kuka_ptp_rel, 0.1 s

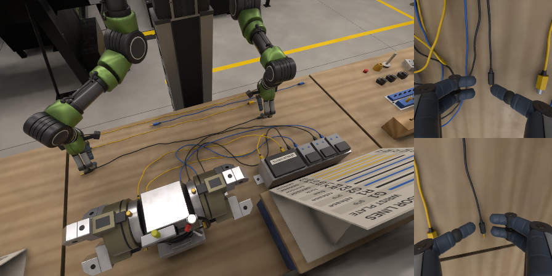R joints 49 -1 88 -22 -103 -55, 307 -500 44, 22 3 -97, 97 8 22, 22, tips 0 -20 129, 12 19 131, -12 19 131. L joints -5 -18 103 -3 -113 -5, 321 205 44, 22 -3 -97, -96 15 -22, 22, tips 0 20 129, 12 -19 130, -12 -19 131. Torso joints 818. Base. Camera 756 -206 691, -52 18 -84, 35 94 -1

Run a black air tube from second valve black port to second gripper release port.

R: PTP_REL {A1 0.65, A2 0.34, A3 -0.78, A4 0.16, A5 0.34, A6 0.46}
R: GRIP(22.0)
L: PTP_REL {A1 -0.12, A2 -0.07, A3 -0.34, A4 0.53, A5 0.34, A6 1.19}
L: GRIP(22.1)
